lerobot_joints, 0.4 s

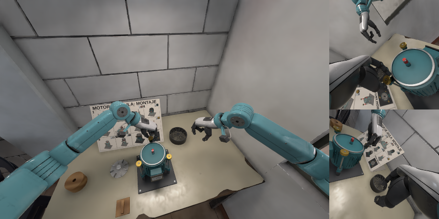R joints 46 50 -44 115 60 -68 8, 469 -189 987, 0 1 -100, 75 66 0, 23, tips 15 20 124, 15 73 126, 6 43 74. L joints 54 25 -51 90 72 -74 -32, 486 57 957, 0 0 -100, -19 98 0, 3, tips 0 -35 124, 30 -62 126, 7 -45 70. Torso joints 365. Base. Camera 135 -3 1432, 77 -3 -63, -4 -100 0
{"right_j1.pos": 45.8, "right_j2.pos": 50.0, "right_j3.pos": -44.3, "right_j4.pos": 114.9, "right_j5.pos": 59.8, "right_j6.pos": -68.4, "right_j7.pos": 8.3, "right_grip.pos": 24, "right_thumb_x.pos": 14.9, "right_thumb_y.pos": 20.2, "right_thumb_z.pos": 124.1, "right_index_x.pos": 15.4, "right_index_y.pos": 73.3, "right_index_z.pos": 125.6, "right_middle_x.pos": 5.9, "right_middle_y.pos": 43.3, "right_middle_z.pos": 74.0, "left_j1.pos": 54.2, "left_j2.pos": 24.7, "left_j3.pos": -50.6, "left_j4.pos": 89.8, "left_j5.pos": 71.5, "left_j6.pos": -74.0, "left_j7.pos": -32.1, "left_grip.pos": 3, "left_thumb_x.pos": 0.3, "left_thumb_y.pos": -35.3, "left_thumb_z.pos": 124.0, "left_index_x.pos": 29.6, "left_index_y.pos": -61.6, "left_index_z.pos": 125.7, "left_middle_x.pos": 6.8, "left_middle_y.pos": -44.8, "left_middle_z.pos": 70.5, "t1.pos": 365.1, "forward.pos": 0.0, "left.pos": 0.0, "turn_left.pos": 0.0}

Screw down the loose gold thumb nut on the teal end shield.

{"right_j1.pos": 45.8, "right_j2.pos": 50.0, "right_j3.pos": -44.3, "right_j4.pos": 114.9, "right_j5.pos": 59.8, "right_j6.pos": -68.4, "right_j7.pos": 8.3, "right_grip.pos": 24, "right_thumb_x.pos": 15.0, "right_thumb_y.pos": 20.0, "right_thumb_z.pos": 124.1, "right_index_x.pos": 15.3, "right_index_y.pos": 73.3, "right_index_z.pos": 125.6, "right_middle_x.pos": 5.8, "right_middle_y.pos": 43.3, "right_middle_z.pos": 74.2, "left_j1.pos": 54.1, "left_j2.pos": 24.6, "left_j3.pos": -50.6, "left_j4.pos": 89.8, "left_j5.pos": 71.5, "left_j6.pos": -73.9, "left_j7.pos": -32.2, "left_grip.pos": 17, "left_thumb_x.pos": 12.1, "left_thumb_y.pos": -25.6, "left_thumb_z.pos": 124.1, "left_index_x.pos": 17.4, "left_index_y.pos": -70.3, "left_index_z.pos": 125.7, "left_middle_x.pos": 6.8, "left_middle_y.pos": -44.8, "left_middle_z.pos": 70.6, "t1.pos": 365.1, "forward.pos": 0.0, "left.pos": -0.1, "turn_left.pos": 0.0}
